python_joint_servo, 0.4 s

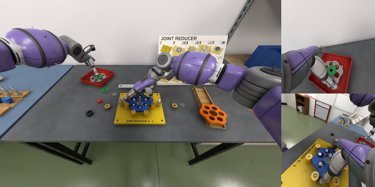R joints 112 28 -90 79 121 -68 -46, 491 -5 44, -26 0 -97, -6 100 1, 96, tips 12 -10 123, 27 143 98, 5 120 123, -10 35 63. L joints 131 37 -119 58 86 -41 58, 736 297 88, 10 -20 -97, -91 -42 -1, 96, tips 14 7 124, 27 -143 98, 4 -135 117, -10 -35 63. Torso joints 385. Base. Head 0 45. Camera 181 0 417, 71 0 -71, 0 -100 0
right.servo_j([1.947, 0.488, -1.569, 1.381, 2.112, -1.178, -0.808])
right.gripper.move(0.096)
right.move_thumb(0.012, -0.010, 0.123)
right.move_index(0.027, 0.143, 0.098)
right.move_middle(0.005, 0.120, 0.123)
right.move_ring(-0.010, 0.035, 0.063)
left.servo_j([2.280, 0.643, -2.082, 1.012, 1.505, -0.724, 1.018])
left.gripper.move(0.096)
left.move_thumb(0.014, 0.007, 0.124)
left.move_index(0.027, -0.143, 0.098)
left.move_middle(0.004, -0.135, 0.117)
left.move_ring(-0.010, -0.035, 0.063)
torso.move(0.385)
base.move(0.000, 0.000, 0.000)
head.move(-0.001, 0.785)

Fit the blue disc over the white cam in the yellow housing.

right.servo_j([1.932, 0.492, -1.566, 1.381, 2.110, -1.171, -0.819])
right.move_thumb(0.011, 0.002, 0.125)
right.move_index(0.027, 0.144, 0.096)
right.move_middle(0.005, 0.107, 0.127)
right.move_ring(-0.010, 0.035, 0.064)
left.servo_j([2.281, 0.642, -2.082, 1.010, 1.506, -0.725, 1.016])
left.move_thumb(0.014, 0.008, 0.124)
left.move_index(0.027, -0.144, 0.096)
head.move(0.001, 0.784)
